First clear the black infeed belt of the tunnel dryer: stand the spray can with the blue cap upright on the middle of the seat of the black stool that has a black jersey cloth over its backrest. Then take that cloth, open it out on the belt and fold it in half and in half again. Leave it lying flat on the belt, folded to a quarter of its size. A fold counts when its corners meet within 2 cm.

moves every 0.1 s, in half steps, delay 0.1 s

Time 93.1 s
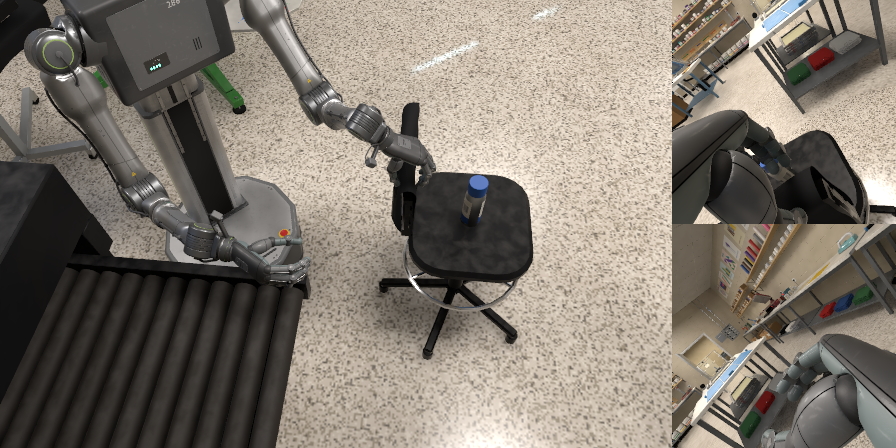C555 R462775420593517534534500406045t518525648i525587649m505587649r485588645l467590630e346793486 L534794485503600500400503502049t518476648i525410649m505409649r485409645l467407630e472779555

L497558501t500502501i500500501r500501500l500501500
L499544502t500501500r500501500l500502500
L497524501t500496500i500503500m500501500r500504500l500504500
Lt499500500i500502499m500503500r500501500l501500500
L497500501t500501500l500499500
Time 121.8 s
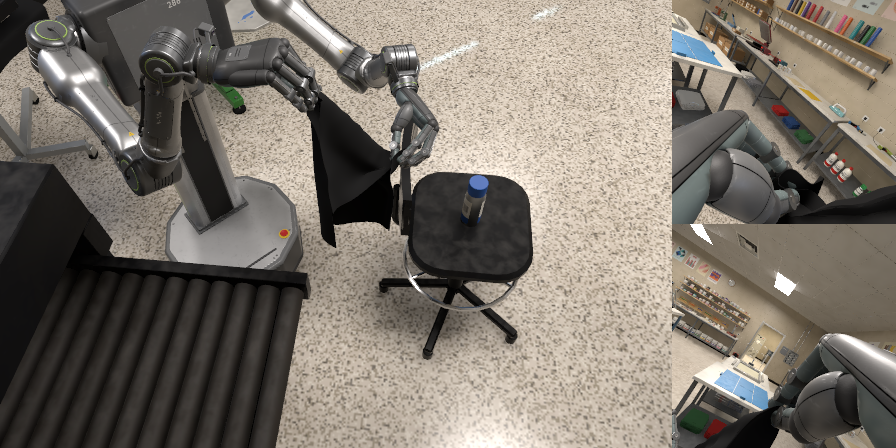C555 R480659431567574495573433486000t516549648i527561650m505557648r485558645l467559630e387712441 L523726449453542423415500552000t518457648i525440649m504439649r485435644l467429630e502759566

hold
hold
hold
hold
hold
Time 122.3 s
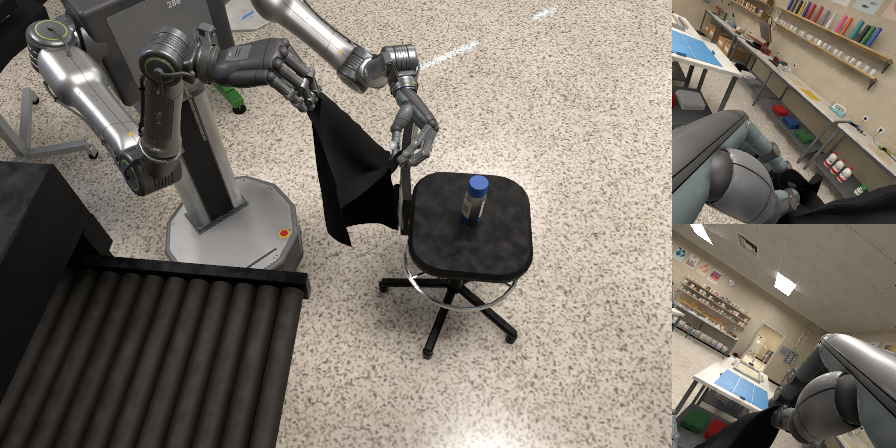C555 R480659431567574495573433486000t516549648i527561650m505557648r485558645l467559630e387712441 L523726449453542423415500552000t518457648i525440649m504439649r485435644l467429630e502759566

hold
hold
hold
hold
hold
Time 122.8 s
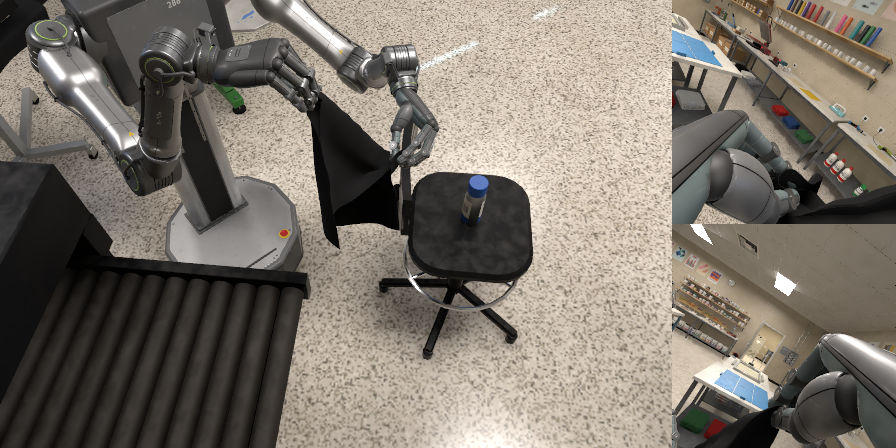C555 R480659431567574495573433486000t516549648i527561650m505557648r485558645l467559630e387712441 L523726449453542423415500552000t518457648i525440649m504439649r485435644l467429630e502759566

hold
hold
hold
hold
hold
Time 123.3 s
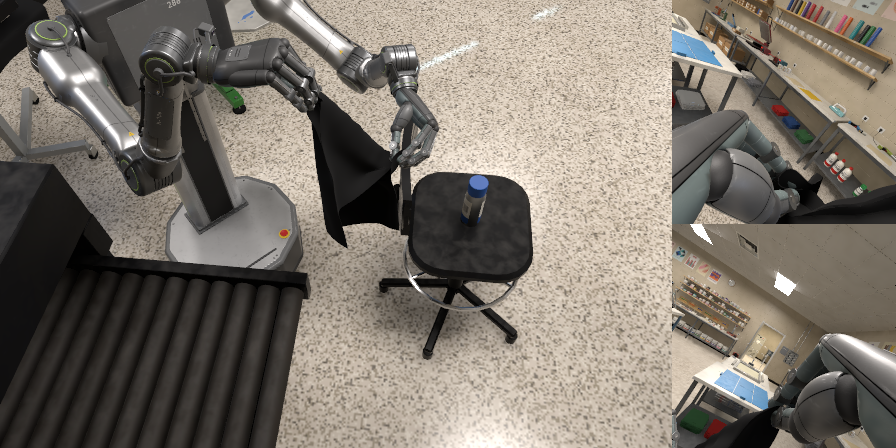C555 R480659431567574495573433486000t516549648i527561650m505557648r485558645l467559630e387712441 L523726449453542423415500552000t518457648i525440649m504439649r485435644l467429630e502759566

hold
hold
hold
hold
hold
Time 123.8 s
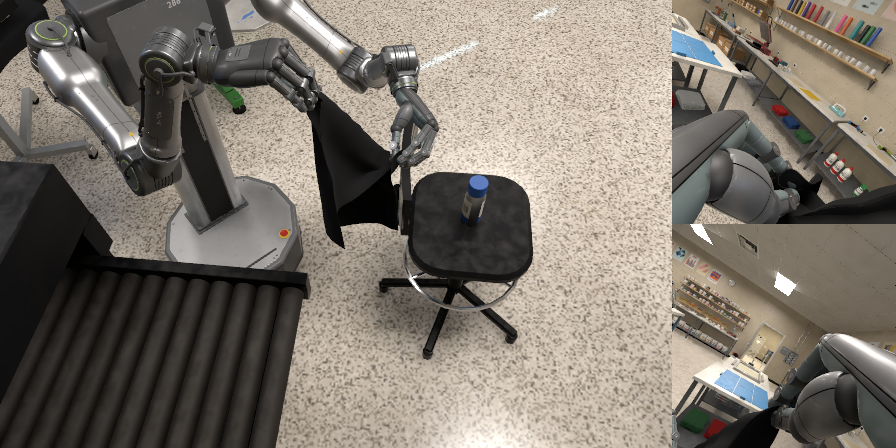C555 R480659431567574495573433486000t516549648i527561650m505557648r485558645l467559630e387712441 L523726449453542423415500552000t518457648i525440649m504439649r485435644l467429630e502759566

hold
L496496502500498500500i500504499
Lt501494499i500501500m501500500r500499500l500501500
Lt500499500i500494500m500494500r500496501l500499500
Lt500502500i500488501m500491500r500494501l500497500
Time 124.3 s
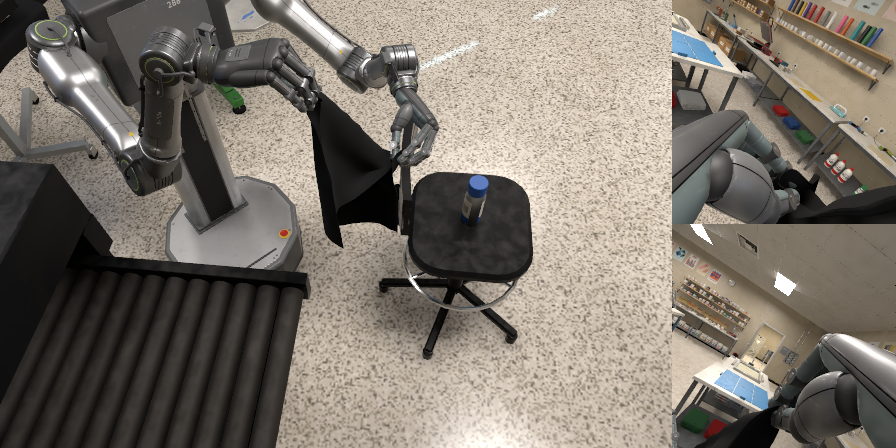C555 R480659431567574495573433486000t516549648i527561650m505557648r485558645l467559630e387712441 L523726449453542422414500552000t518457648i525439650m505439649r485435644l467429630e502759566

Lt500503500i500488500m500492500
Li500495499
Li500501499
Lt500501500i500501499m500499500r500499500l500499500
Lt500503500i500498500m500497500r500497500l500497500
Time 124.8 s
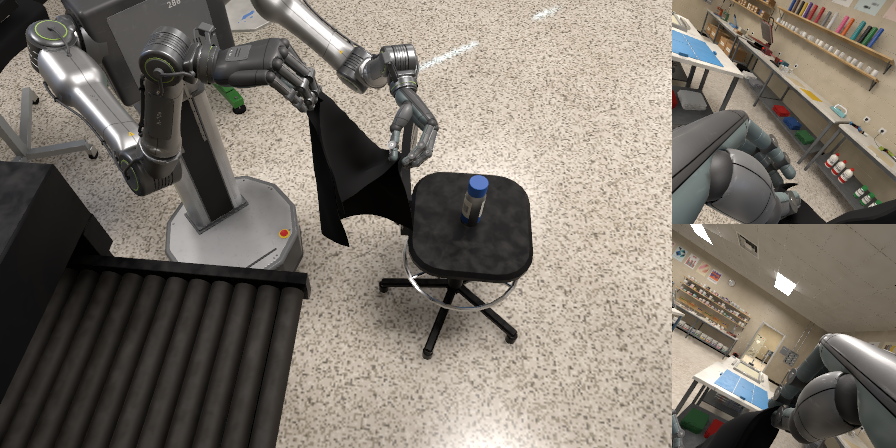C555 R480659431567574495573433486000t516549648i527561650m505557648r485558645l467559630e387712441 L523726449453542422414500552013t518459648i525428649m505429649r485429645l467426630e502759566

hold
hold
Lt500502500i500499500m500498500r500498500l500498500
Lt500503500i500497500m500497500r500497500l500497500
Lt500503500
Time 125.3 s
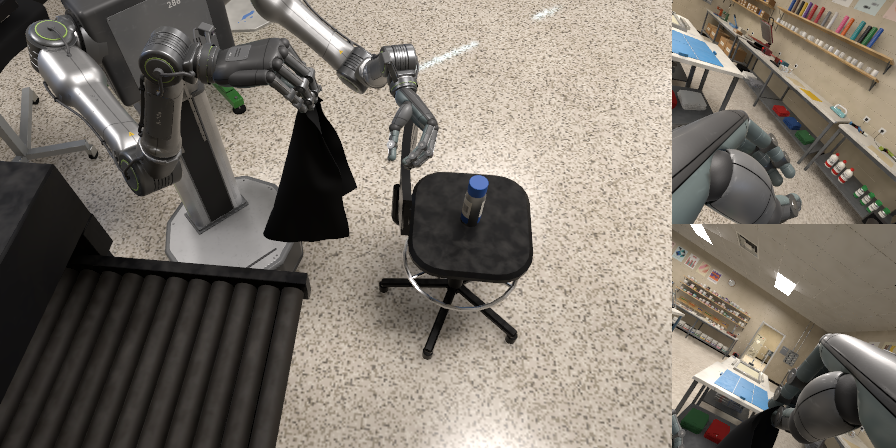C555 R480659431567574495573433486000t516549648i527561650m505557648r485558645l467559630e387712441 L523726449453542422414500552018t518462648i525426649m505426649r485426645l467423630e502759566

hold
L498496503t500502500i500499500m500499500r500498500l500499500
L502492511i500499500m500499500l500499500
L509486523t500502500i500498500m500498500l500498500
L518478538t500503500i500497500m500497500r500497500l500497500
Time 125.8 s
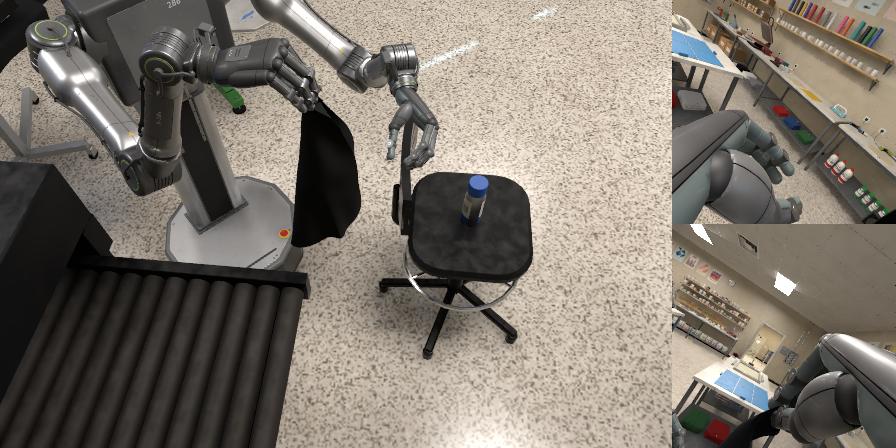C555 R480659431567574495573433486000t516549648i527561650m505557649r485558645l467559630e387712441 L524725449453542422414500552025t518466648i525423649m505423649r485422645l467420630e502759567

L524476551498500499500t500502500i500498500m500498500r500498500l500498500
L524490558496500502500t500504500i500496500m500496500r500496500l500496500
L518512561492502505500t500502500i500498500m500498500r500499500l500498500
L505550563486504510500t500503500i500497500m500497500r500497500l500497500
L494574561481504511500
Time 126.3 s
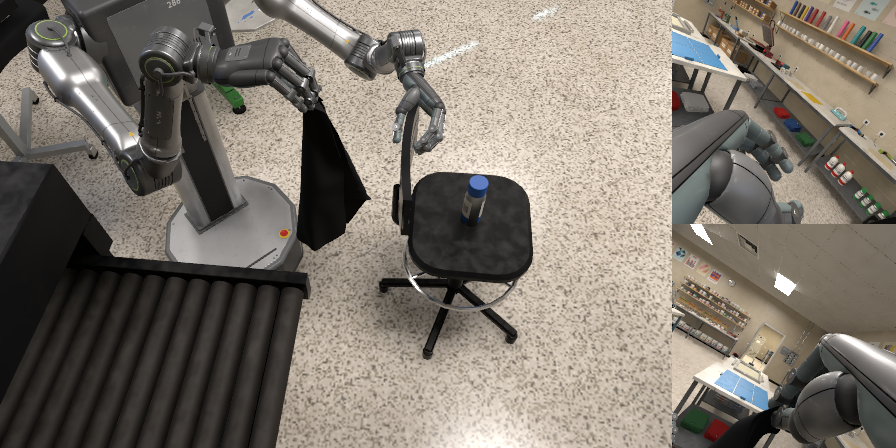C555 R480659431567574495573433486000t516549648i527561650m505557649r485558645l467559630e387712441 L529723460453540422414500552034t517470648i525419649m505418649r485418645l468415630e508757579

L491564544485504509500
hold
hold
L496500500
hold
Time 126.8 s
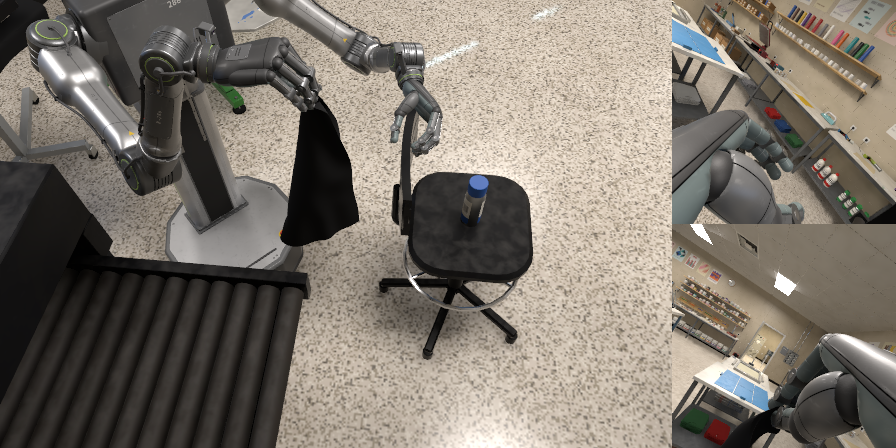C555 R480659432567574495573433486000t516549648i527561650m505557649r485558645l467559630e387712441 L528733468449531420416500554037t517471648i525417649m505417649r485416645l468414630e505765592

hold
hold
hold
hold
hold
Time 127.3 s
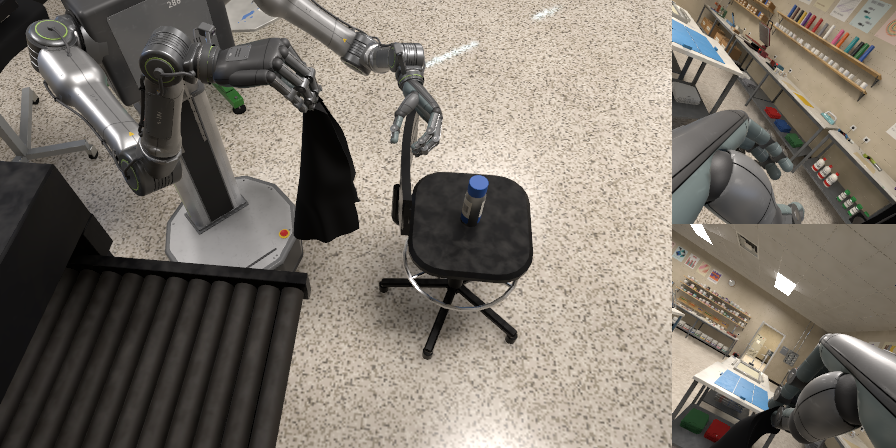C555 R480659431567574495573433486000t516549648i527561650m505557649r485558645l467559630e387712441 L528734468449531420416500554037t517471648i525417649m505417649r485416645l468414630e505765592

hold
hold
hold
hold
hold
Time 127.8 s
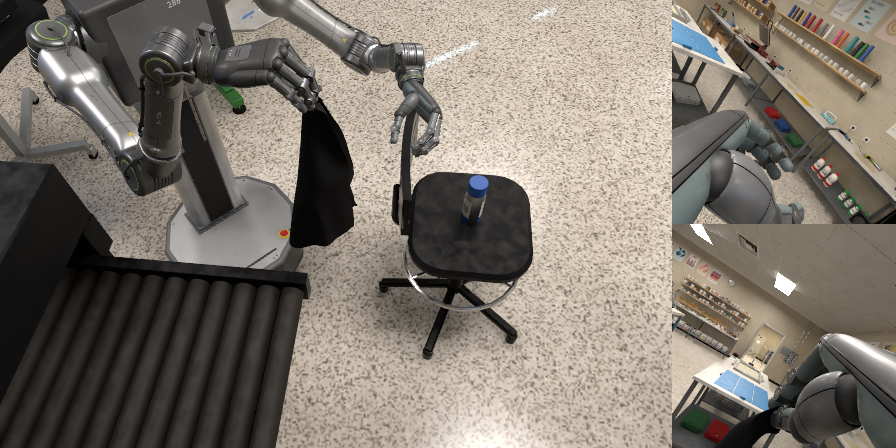C555 R480659431567574495573433486000t516549648i527561650m505557649r485558645l467559630e387712441 L528734468449531420416500554037t517471648i525417649m505417649r485416645l468414630e505765592

hold
hold
hold
hold
hold
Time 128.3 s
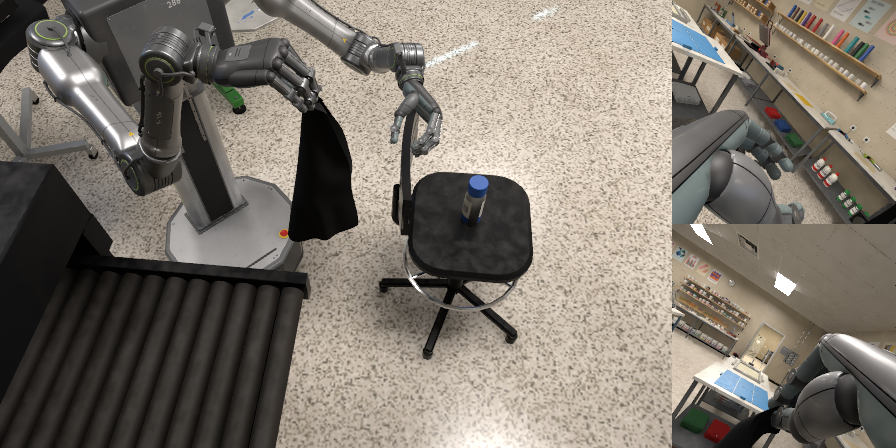C555 R480659431567574495573433486000t516549648i527561650m505557649r485558645l467559630e387712441 L528734468449531420416500554037t517471648i525417649m505417649r485416645l468414630e505765592

hold
hold
hold
hold
hold
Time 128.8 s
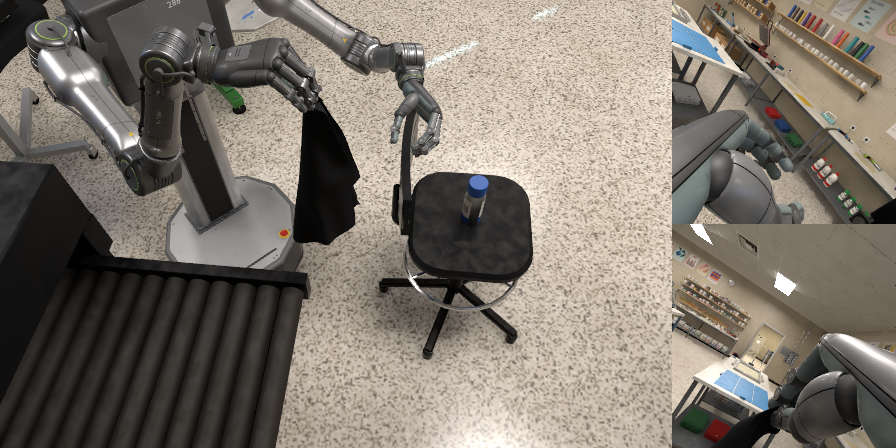C555 R480659431567574495573433486000t516549648i527561650m505557649r485558645l467559630e387712441 L528734468449531420416500554037t517471648i525417649m505417649r485416645l468414630e505765592

hold
hold
hold
hold
hold
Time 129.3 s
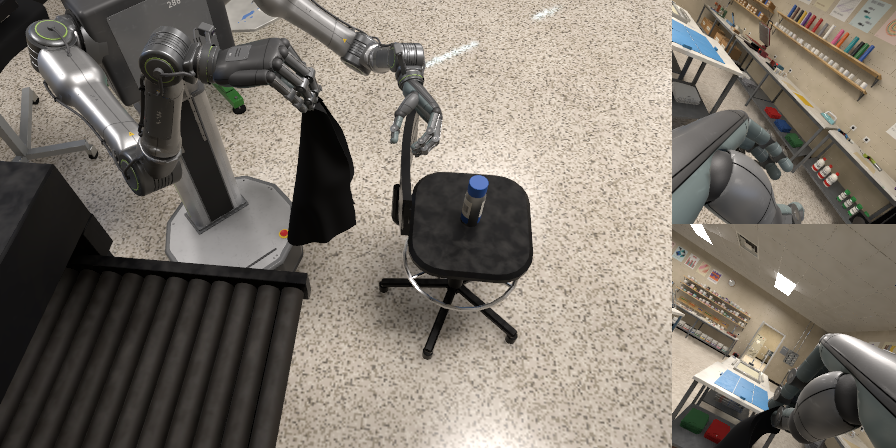C555 R480659431567574495573433486000t516549648i527561650m505557649r485558645l467559630e387712441 L528734468449531420416500554037t517471648i525417649m505417649r485416645l468414630e505765592

hold
hold
hold
hold
hold
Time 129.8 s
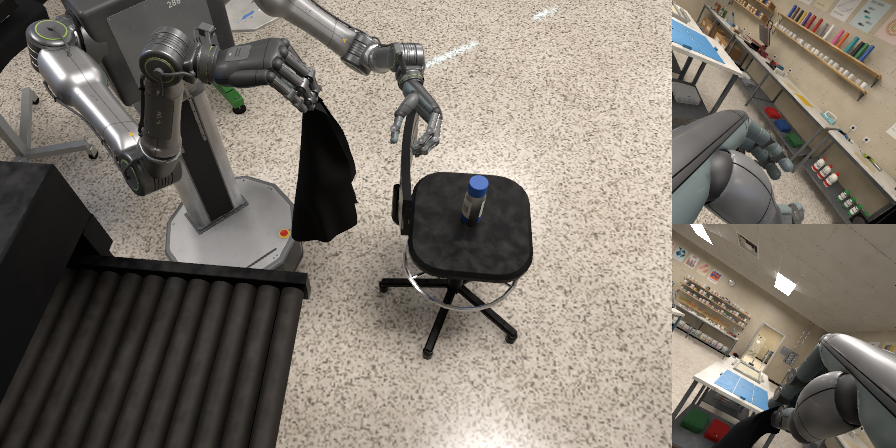C555 R480659431567574495573433486000t516549648i527561650m505557649r485558645l467559630e387712441 L528734468449531420416500554037t517471648i525417649m505417649r485416645l468414630e505765592

hold
hold
hold
hold
hold
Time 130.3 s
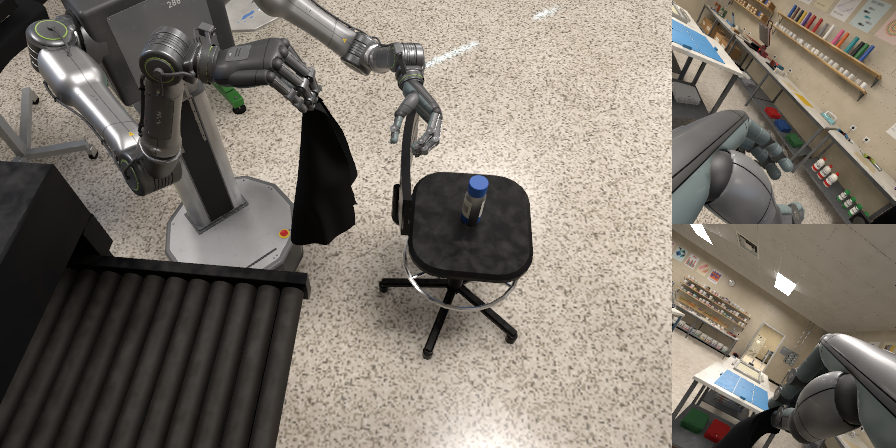C555 R480659431567574495573433486000t516549648i527561650m505557649r485558645l467559630e387712441 L528734468449531420416500554037t517471648i525417649m505417649r485416645l468414630e505765592

hold
hold
hold
hold
hold
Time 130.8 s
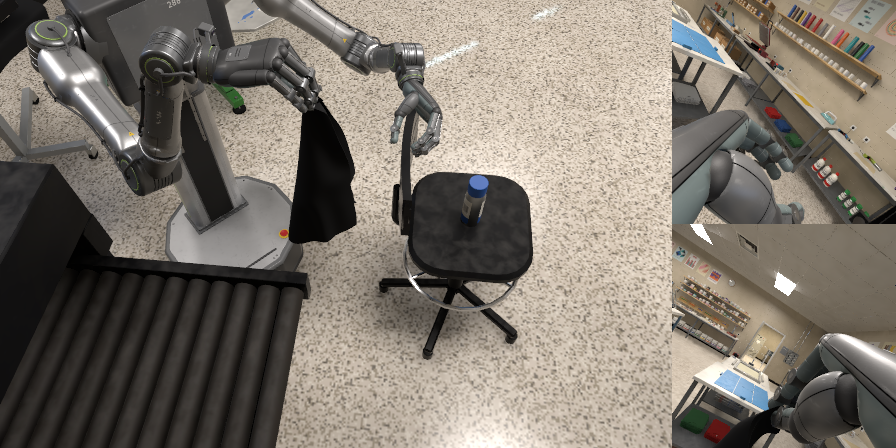C555 R480659431567574495573433486000t516549648i527561650m505557649r485558645l467559630e387712441 L528734468449531420416500554037t517471648i525417649m505417649r485416645l468414630e505765592

hold
hold
hold
hold
hold
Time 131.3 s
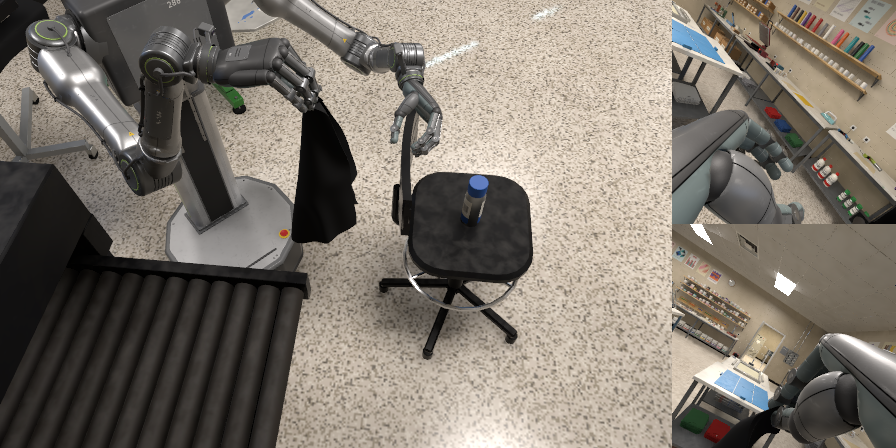C555 R480659431567574495573433486000t516549648i527561650m505557649r485558645l467559630e387712441 L528734468449531420416500554037t517471648i525417649m505417649r485416645l468414630e505765592

hold
hold
hold
hold
hold
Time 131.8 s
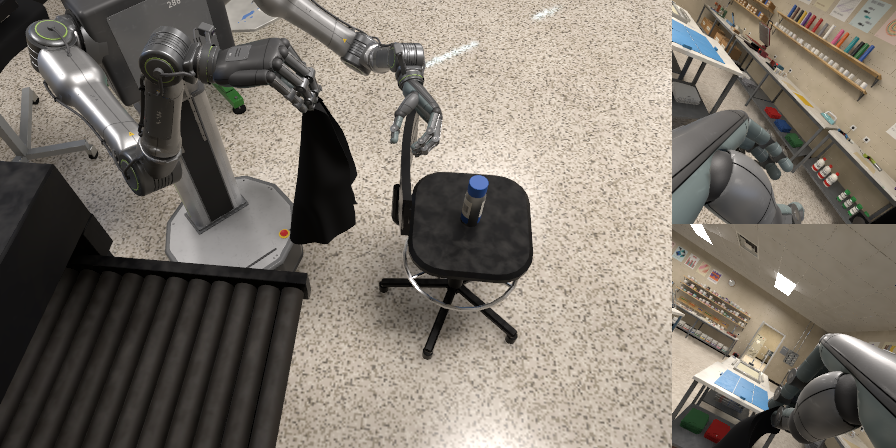C555 R480659431567574495573433486000t516549648i527561650m505557649r485558645l467559630e387712441 L528734468449531420416500554037t517471648i525417649m505417649r485416645l468414630e505765592

hold
hold
hold
hold
hold
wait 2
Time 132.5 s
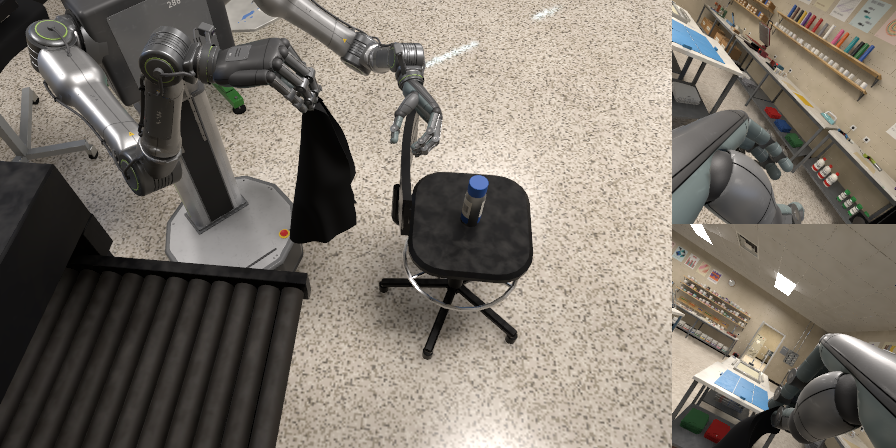C555 R480659431567574495573433486000t516549648i527561650m505557649r485558645l467559630e387712441 L528734468449531420416500554037t517471648i525417649m505417649r485416645l468414630e505765592

hold
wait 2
L493516500499504502500t501501500i500499500m500499500r501499500l500499500
L490540501496510502500t501502500i500498500l500498500
L484572499494518506500t500503500m500498500r500498500l500498500
L481594500493522507500t500502500
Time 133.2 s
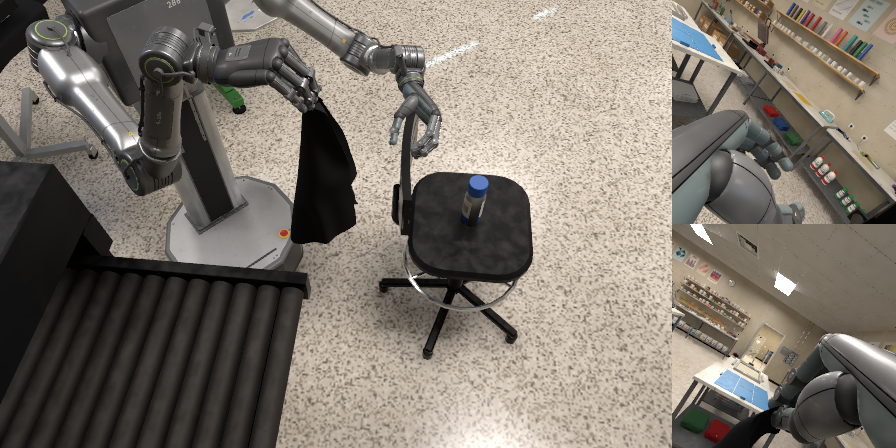C555 R480659431567574495573433486000t516549648i527561650m505557649r485558645l467559630e387712441 L527736468447530421417500556038t518472648i525416649m505416649r485415645l468413630e504766592

L478608500493526507500t500502500i500498500m500497500r500498500l500498500
L478608500491526506500m500498500
L480592501492522505500t500502500i500498500m500498500r500498499l500498500
L483568501495516504500
L488540500496510502500r500499500
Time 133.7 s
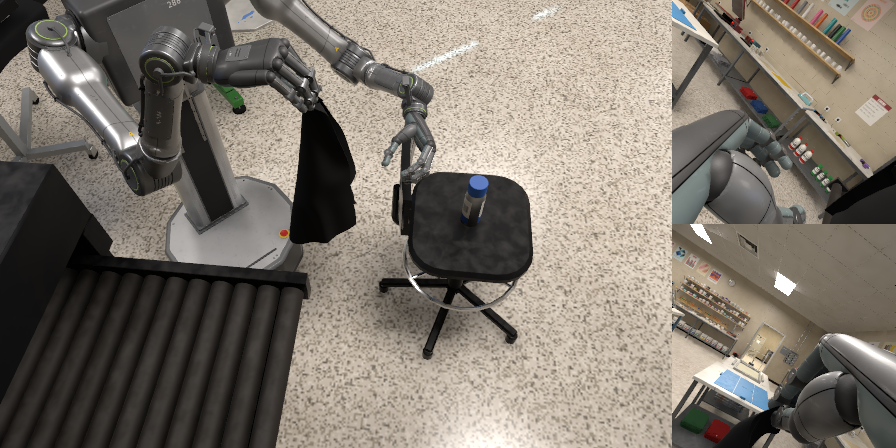C555 R480659431567574495573433486000t516549648i527561650m505557649r485558645l467559630e387712441 L523758468432522430429500570044t518475648i525413649m505413649r485413645l468410630e496774592

hold
hold
hold
hold
L490496479502506501500t500499500i500501500r500502500l500501500
L480496454502514501500t500494500i499503500m500502500r500505500l500504500
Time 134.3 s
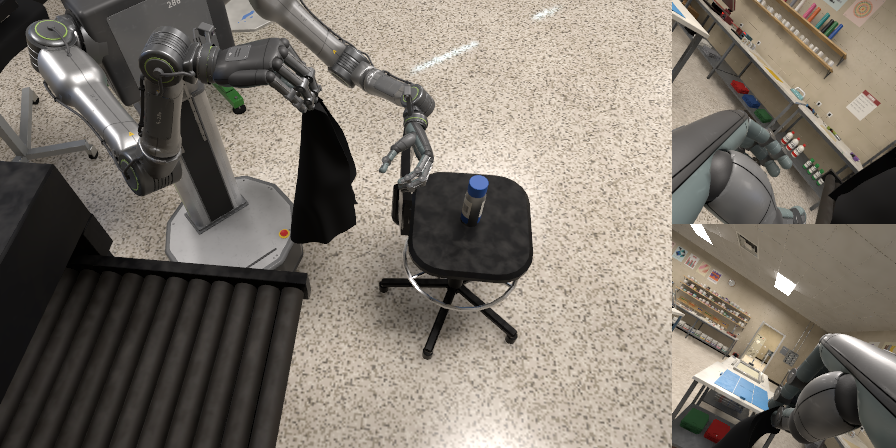C555 R480659431567574495573433486000t516549648i527561650m505557649r485558645l467559630e387712441 L522763468428520433432500573046t518476648i525413649m505412649r485412645l468410630e494775591

L465494418499524502500t500497500m500503500r500503500l500503500
L455494393499532502500t500496500i500505500m500505500r500504500l500505500
L447494383499534502500t500497500i500505500m500505500r500504500l500504500
L444494388500532500500t500497500i500504500m500505500r500504500l500504500
L439496411500524500500t500499500i500501500m500501500
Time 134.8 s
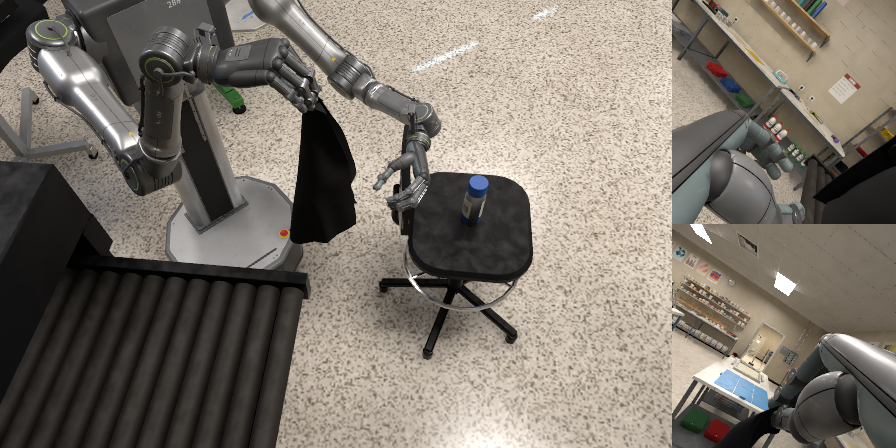C555 R480659431567574495573433485000t516549648i527561650m505557649r485558645l467559630e387712441 L515763451417518447446499584035t518471648i525418649m505417649r485418645l468415630e494769569

R495496504500498500500 L436496433500514500500t500495499i500503499m500501499
L434500455501506498500t500498500i500501500m500502500r500501500
L435502468t500498500i500501500m500501500
L444502476t500494499i500503500m500502500
R497498501 L454502482t500501500i501500500m500500501r500501500l499502500
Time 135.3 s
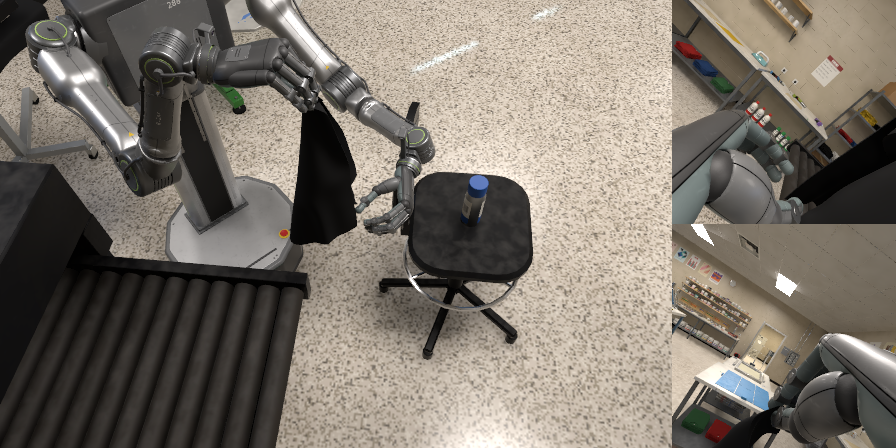C555 R480659431567574496573433486000t516549648i527561650m505557649r485558645l467559630e387712441 L503763437411518457456499590028t518467648i525421649m505420649r485420645l468417630e489765553

L473500490i500499500m500501500r499500500l499501500
Lr500499500
L494498501r500499500
hold
hold
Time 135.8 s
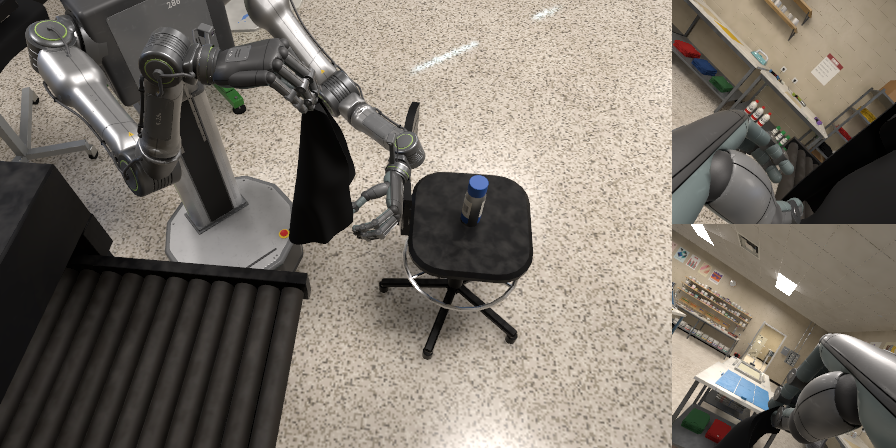C555 R480659431567574496573433486000t516549648i527561650m505557649r485558645l467559630e387712441 L496764434412518457456499590028t518467648i525421649m505421649r485420645l467418630e486767552

hold
hold
hold
hold
hold
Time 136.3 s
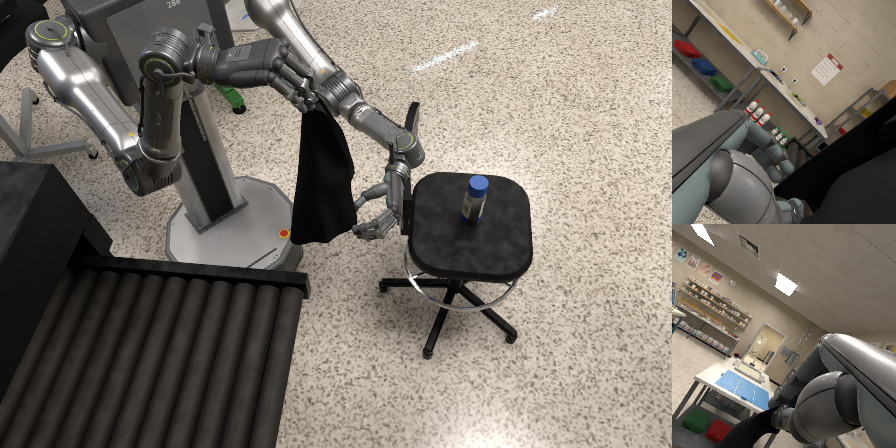C555 R480659431567574496573433486000t516549648i527561650m505557649r485558645l467559630e387712441 L496764434412518457456499590029t518468648i525421649m505422649r485420645l467418630e485767552

hold
hold
hold
hold
hold
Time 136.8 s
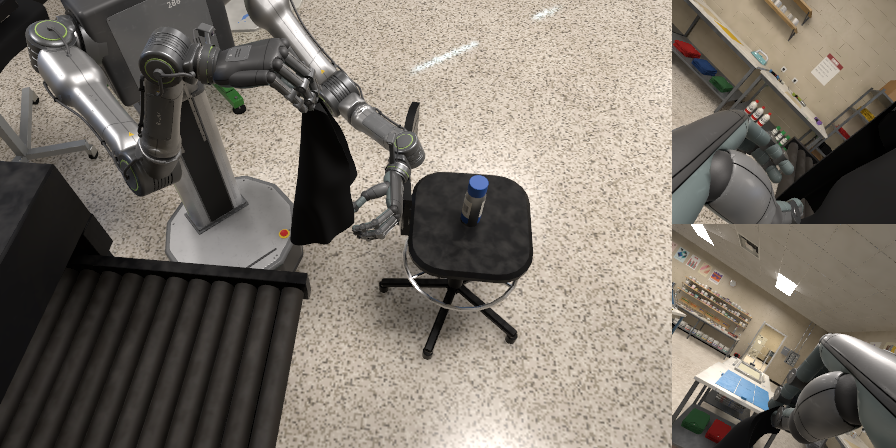C555 R480659431567574496573433486000t516549648i527561650m505557649r485558645l467559630e387712441 L496764434412518457456499590029t518468648i525421649m505422649r485420645l467418630e485767552

hold
hold
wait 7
L492496502t500499500i500502500m500502500r500503500l500502500
L486494503i501500500m500501500r500505500l500504500
L486494503t500494499i500502500m500501500r500505500l500505500
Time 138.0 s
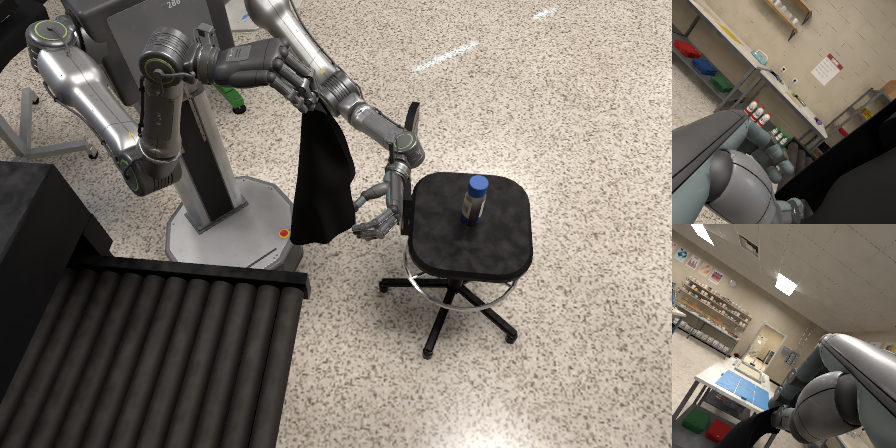C555 R480659431567574496573433486000t516549648i527561650m505557649r485558645l467559630e387712441 L496764434412518457456499590028t518468648i525422649m505422649r485421645l467419630e485767552

Lt500499500m500502500r500502500l500502500
Lt500497500i500504500m500505500r500504500l500504500
Lt500498501i500504500r500505500l500506500
Li500504500m500505500r500505500
Lt500497500i500504500m500505500r500506500l500506500
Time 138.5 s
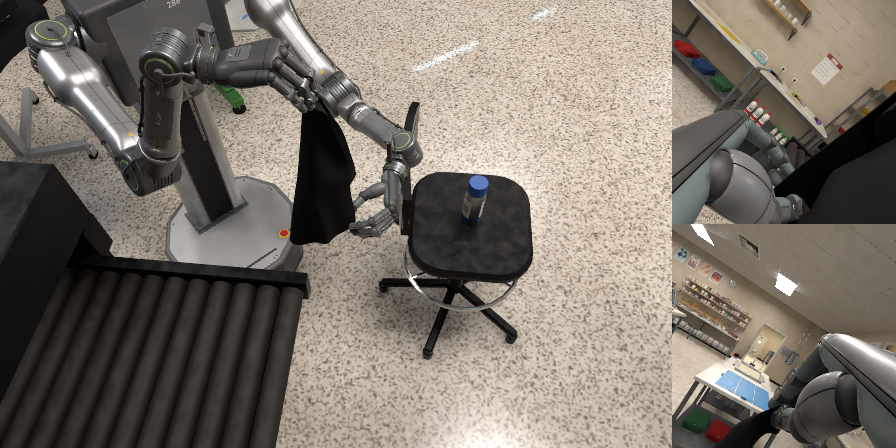C555 R480659431567574496573433486000t516549648i527561650m505557649r485558645l467559630e387712441 L494764434412518457456499590018t518463648i525426649m505427649r485429645l467427630e485768552

Lt500495500i500504500m500505500r500505500l500506500
Li500504500m500505500r500506500l500506500
Lt500496500i500504500m500505500r500506500l501506500
Lt500495500i500504500m500505500r500506500l501506500
Li500505500m500505500r500506500l500505500
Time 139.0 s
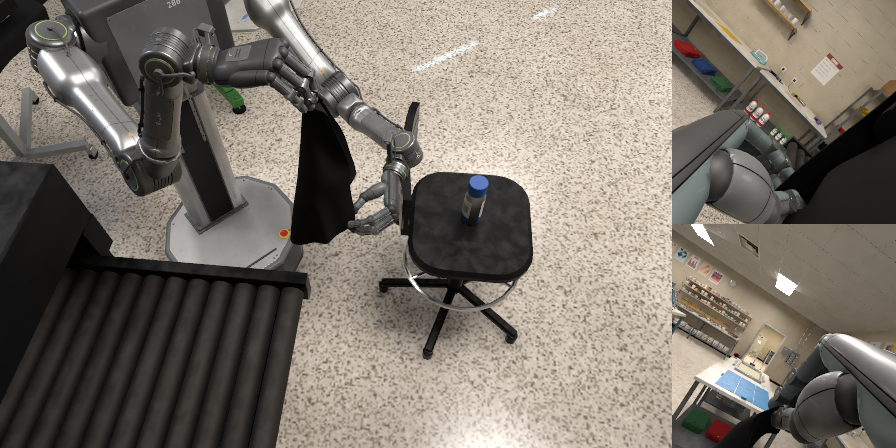C555 R480659431567574496573433486000t516549648i527561650m505557649r485558645l467559630e387712441 L494764434412518457456499590005t518457648i525432649m505436649r485438645l467436630e485768552

Lt500495500i500505500m500505500
Lt500495500i500505500m500505500
Lt500494500i500506500
Lt500493499i500507499
Lt500492497i499505498m500504498
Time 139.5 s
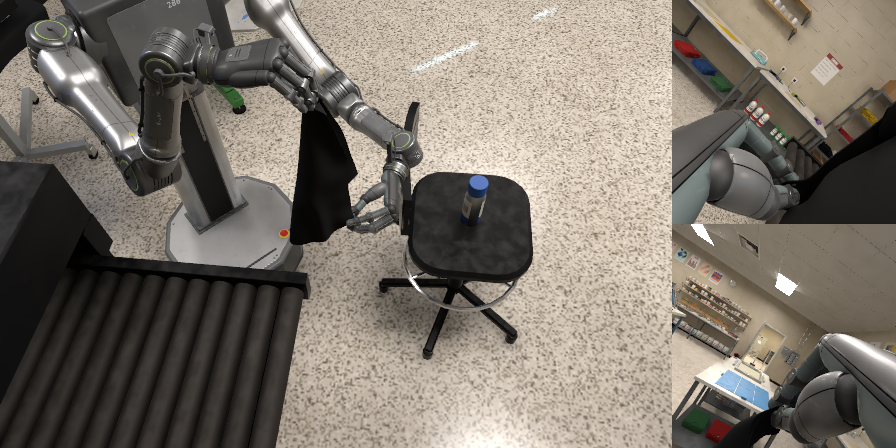C555 R480659431567574496573433486000t516549648i527561650m505557649r485558645l467559630e387712441 L494764434412518457456499590000t518455649i526437650m505440650r485443645l467440630e485768552

Lt501485495i499508497m500505497
Lt502479493i499510496m501507497
Lt503478493
R494498498500502500500 L497496501
R485500483500508500500 L500486500499502494500
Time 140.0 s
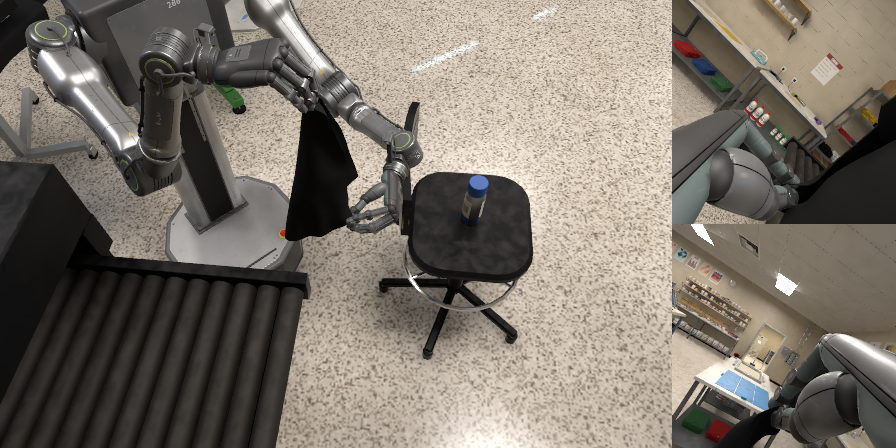C555 R480659431567574496573433486000t516549648i527561650m505557649r485558645l467559630e387712441 L494764434412518457456499590000t516455649i526441649m505442650r485443645l467440630e485768552

R474504462499516502500 L501476498497504486500
R460510434499528502500 L505460496495506475500
R448514412498536503500 L506450494494508468500
R439516399498542503500 L508440491492508464500
R438516393497544505500 L507438493492510461500
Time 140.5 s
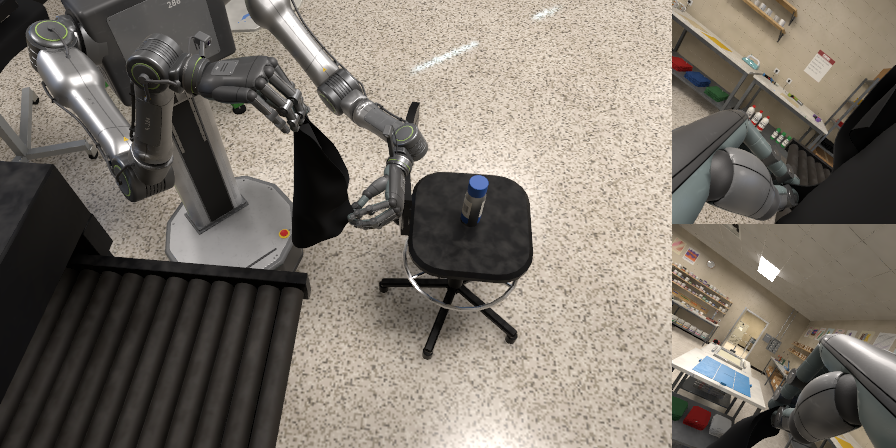C555 R474661418565575484570434474000t516549648i527561650m505557649r485558645l467559630e383713438 L496758433414530460460508591000t516455649i526441649m505442650r485443645l467440630e487765550

R438518393497544505500 L509440494492510461500
R439518394497544505500 L509440494493510462500
R441522396498544503500 L505440492493508462500
R441526396498544503500 L499438490493508462500
R444532395500542504500 L493440488492510461500
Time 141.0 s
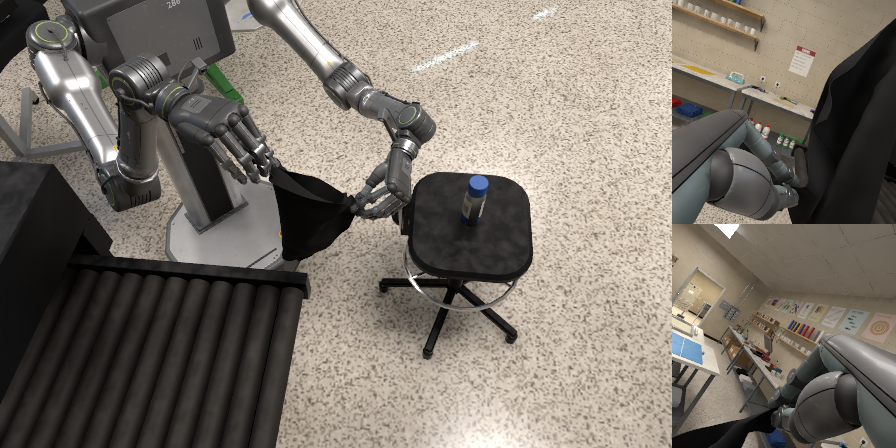C555 R460666394554576463560435453000t516549648i527561650m505557649r485558645l467559630e376716434 L498746431423552463471523593000t516455649i526441649m505442650r485443645l467440630e493755545

R446536396500542504500 L486440484492510461500
R447542397500540504500 L480442483492510461500
R447546397500538504500 L475440479493508462500
R448552400501536503500 L469440478493508462500
R448556400501536503500 L461440475493510462500
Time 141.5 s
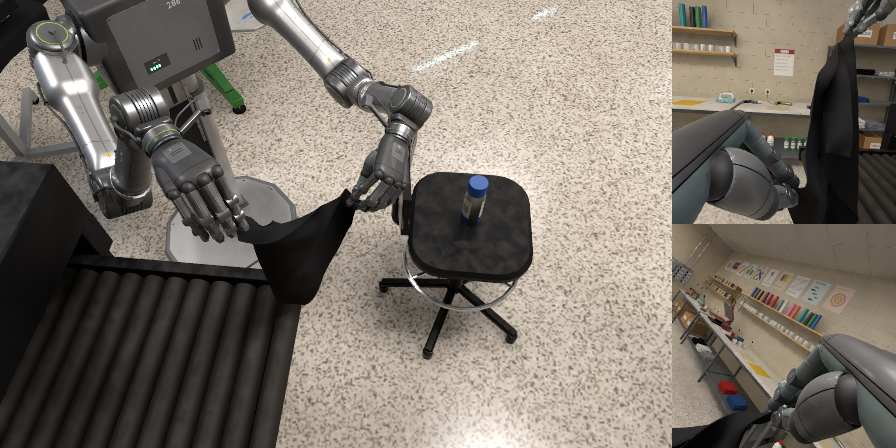C555 R450674372540578451547437438000t516549648i527561650m505557649r485558645l467559630e371719431 L497736428436568464485534593000t516455649i526441649m505442650r485443645l467440630e494747539

R450562401502534501500 L454440472492510461500
R451562402503534502500 L450442470491510463500
R452566400503534502500 L445442467491510463500
R454566401503534502500 L439442465493510462500
R454566401502532501500m500496498 L437442464493508462500
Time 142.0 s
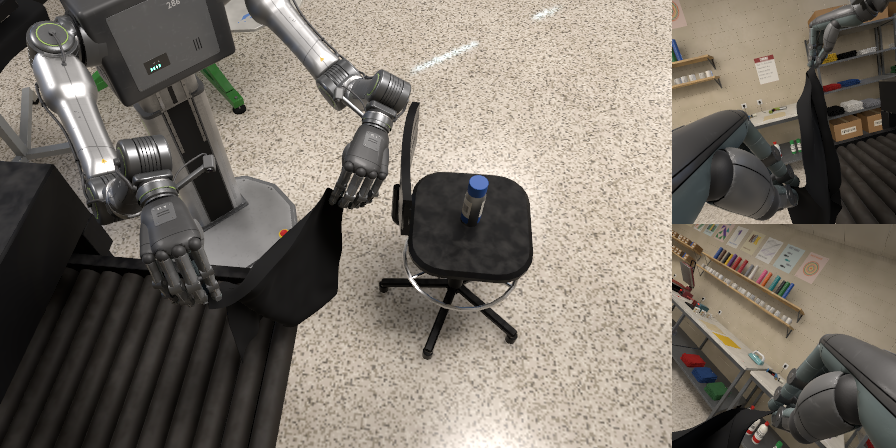C555 R437689347523580445529440425000t516549648i527561650m505557649r485558645l467559630e366723430 L487723420457583463504542591000t516455649i526441649m505442650r485443645l467440630e489739529

R453566403502532501500 L435444465493508462500
R453566403501532503500 L435444465492510461500
R454562406502532504500 L438446467491510463500
R461552420501528503500 L446452473492508469500
R470540440502522501500 L460464481496506476500
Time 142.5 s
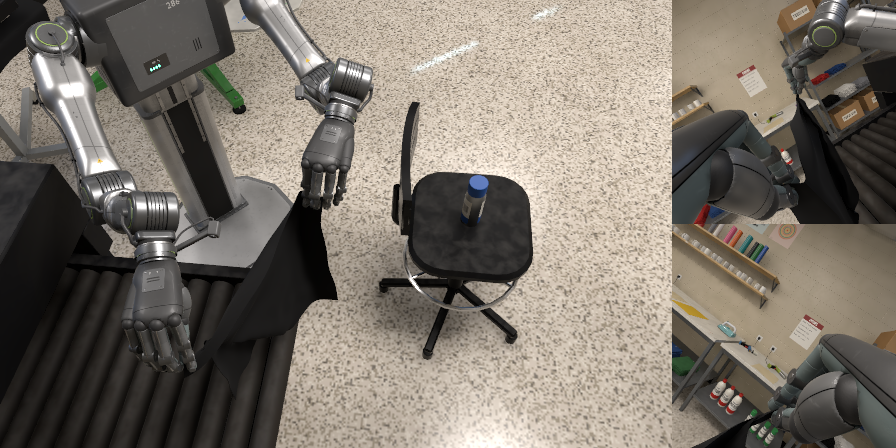C555 R426704325509582443511443419000t516549648i527561650m505557649r485558645l467559630e365721429 L474711411480590461523543587000t516455649i526441649m505442650r485443645l467440630e480731517

R483522468 L477478492497504486500
R493508488
R499500502497502501500 L500494504
L501496506
L501496506500500500500
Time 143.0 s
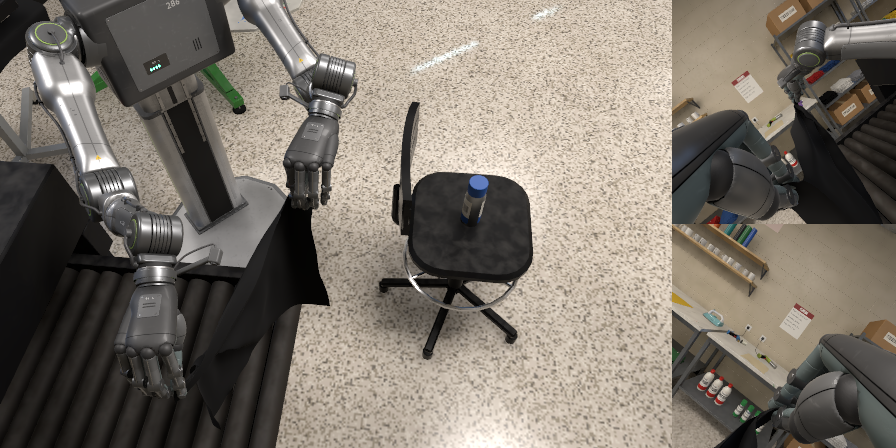C555 R423708319504582443505443418000t516548648i527560650m505557649r485558645l467559630e366717428 L470708409487590459528543586000t516455649i526441649m505442650r485443645l467440630e476727513

hold
L500498504
hold
hold
hold
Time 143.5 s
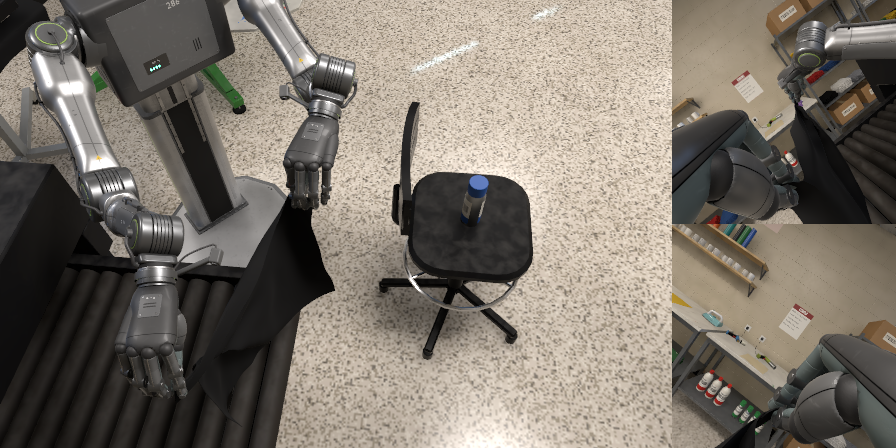C555 R423708318504582443505443418000t516548648i527560650m505557649r485558645l467559630e366717428 L470708409487591460528542586000t516455649i526441649m505442650r485443645l467440630e476727513

hold
hold
hold
hold
hold
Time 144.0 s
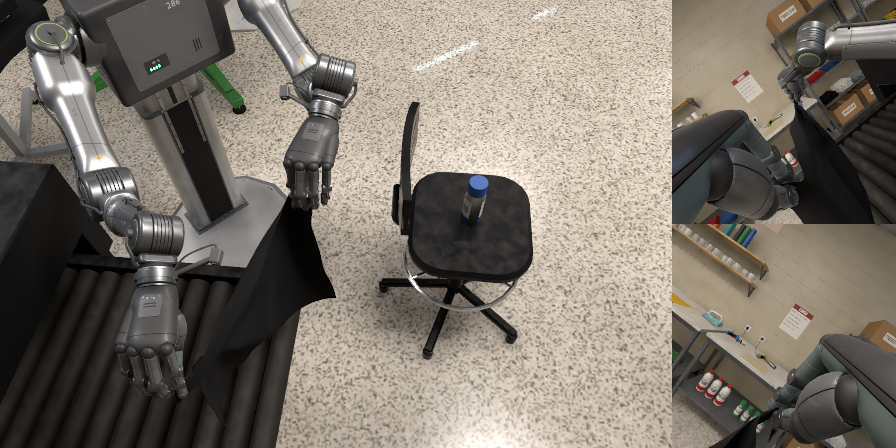C555 R423708318504582443505443418000t516548648i527560650m505557649r485558645l467559630e366717428 L470708409487591460528542586000t516455649i526441649m505442650r485443645l467440630e476727513

hold
hold
hold
hold
hold
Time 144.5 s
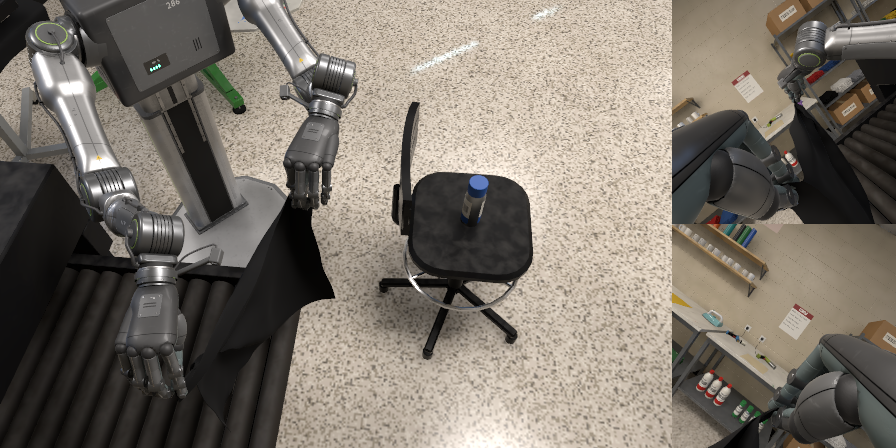C555 R423708318504582443505443418000t516548648i527560650m505557649r485558645l467559630e366717428 L470708409487591460528542586000t516455649i526441649m505442650r485443645l467440630e476727513

hold
hold
hold
hold
hold
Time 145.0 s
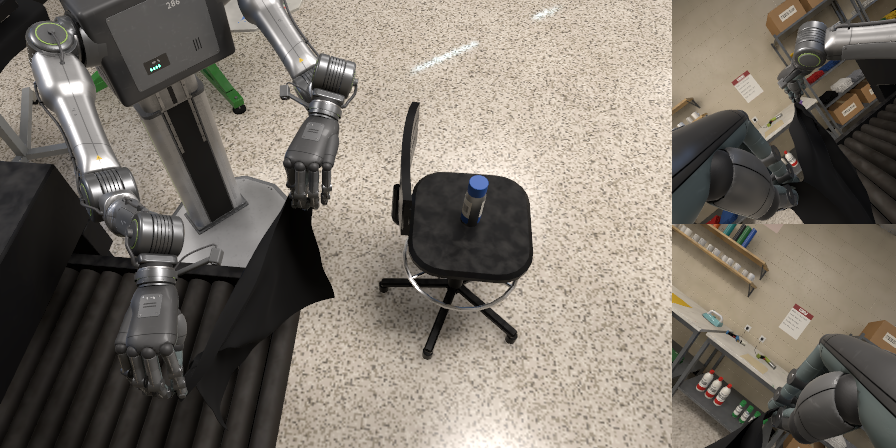C555 R423708318504582443505443418000t516548648i527560650m505557649r485558645l467559630e366717428 L470708409487591460528542586000t516455649i526441649m505442650r485443645l467440630e476727513

hold
hold
hold
hold
hold
